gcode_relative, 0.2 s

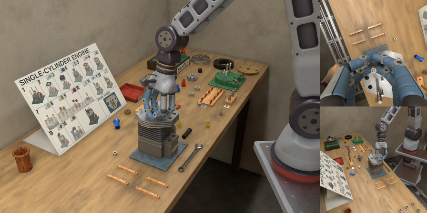R 720 -128 191, 20 14 -97, 64 -77 2, 0, tips 18 -6 143, 18 3 142, -18 11 145, -18 -12 145. Base. Camera 752 757 761, -4 -85 -52, -100 5 0

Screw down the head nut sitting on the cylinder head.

G91 G1 X2.3 Y-5.7 Z1.6 A2.4 B-2.1 C-20.0 S0.0
M100 (thumb) 0.0 -13.8 7.8
M100 (index) 0.0 18.0 12.4
M100 (middle) 0.0 16.9 12.5
M100 (ring) 0.0 -16.9 13.4
